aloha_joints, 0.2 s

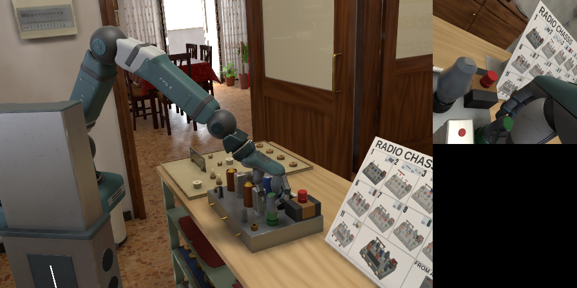R joints 97 24 108 10 -1, 5 -576 942, -1 -1 -100, -11 -99 1, 18, tips 15 30 124, 21 63 125, 4 64 125. Torso joints 582. Base. Camera -944 -660 1422, 92 21 -32, 20 -98 -8
[1.691, 0.426, 1.878, 0.178, -0.014, 0.19, 0.015, 0.030, 0.124, 0.021, 0.063, 0.125, 0.004, 0.064, 0.125, 0.582, 0.000, 0.000, 0.000]

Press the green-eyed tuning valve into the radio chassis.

[1.691, 0.436, 1.878, 0.173, -0.014, 0.03, 0.017, 0.052, 0.116, 0.020, 0.050, 0.121, 0.005, 0.056, 0.122, 0.581, 0.000, 0.000, 0.000]
